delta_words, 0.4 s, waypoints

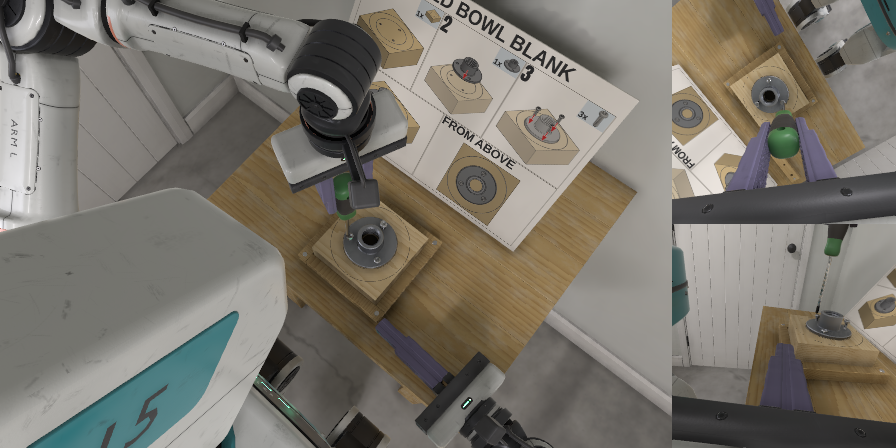R 36 789 115, -69 17 71, 72 0 70, 0. L -19 612 257, 0 100 0, -91 0 -41, 31. Base. Camera 1641, -5 94 34, 100 5 0

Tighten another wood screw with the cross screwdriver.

R right 0 tipaway 0 L left 1 up 1 ccw 48 close 31 B500500500
